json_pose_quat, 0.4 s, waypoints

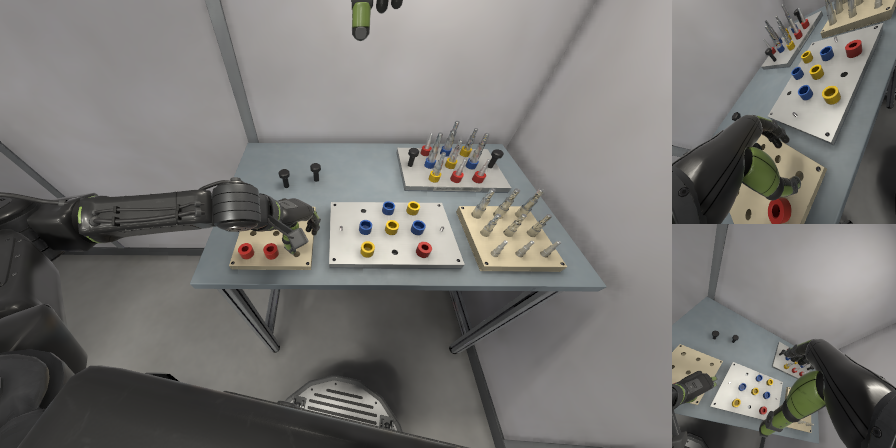R 424 43 495, 0 0 -100, 100 0 0, 96, tips 15 -12 123, 21 106 124, 4 106 125, -13 107 122, -28 104 102. L 417 154 81, 1 0 -100, -92 40 -1, 53, tips 14 -13 124, 24 -81 125, 6 -81 125, -10 -41 66, -21 -39 60. Base. Camera 98 16 551, 62 11 -77, 18 -98 0
{"right": {"position": [0.424, 0.043, 0.495], "rotation": [0.000, -0.707, -0.707, 0.001], "gripper": 0.096, "thumb": [0.015, -0.012, 0.123], "index": [0.021, 0.106, 0.124], "middle": [0.004, 0.106, 0.125], "ring": [-0.013, 0.107, 0.122], "little": [-0.028, 0.104, 0.102]}, "left": {"position": [0.417, 0.154, 0.081], "rotation": [0.003, -0.548, 0.836, -0.004], "gripper": 0.053, "thumb": [0.014, -0.013, 0.124], "index": [0.024, -0.081, 0.125], "middle": [0.006, -0.081, 0.125], "ring": [-0.010, -0.041, 0.066], "little": [-0.021, -0.039, 0.060]}, "base": [0.000, 0.000, 0.000]}

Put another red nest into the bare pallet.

{"left": {"position": [0.402, 0.229, 0.072], "rotation": [0.003, -0.557, 0.830, -0.006], "thumb": [0.015, -0.013, 0.124], "little": [-0.021, -0.039, 0.059]}}
